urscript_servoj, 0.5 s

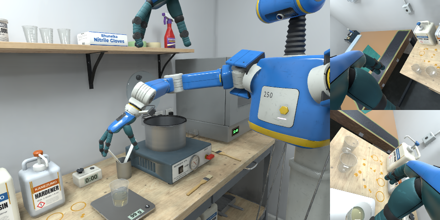R joints 67 56 -64 94 54 -67 57, 676 -178 249, 0 0 -100, 100 -1 0, 96, tips 15 -13 123, 22 105 125, 4 107 126. L joints 112 57 -68 86 87 -92 54, 604 100 599, 0 0 -100, -100 0 0, 96, tips 15 12 123, 21 -106 124, 4 -106 125. Torso joints 795. Base. Camera 795 573 549, -36 -91 -21, -93 38 -4
servoj([1.1771, 0.9755, -1.1120, 1.6345, 0.9384, -1.1632, 0.9982]) # right
rq_move(0) # right
set_thumb([0.015, -0.013, 0.123]) # right
set_index([0.022, 0.105, 0.125]) # right
set_middle([0.004, 0.107, 0.126]) # right
servoj([1.9605, 0.9874, -1.1787, 1.4934, 1.5106, -1.5983, 0.9439]) # left
rq_move(0) # left
set_thumb([0.015, 0.012, 0.123]) # left
set_index([0.021, -0.106, 0.124]) # left
set_middle([0.004, -0.106, 0.125]) # left
set_torso([0.795])
set_base([0.000, 0.000, 0.0000])

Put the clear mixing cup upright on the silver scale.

halt
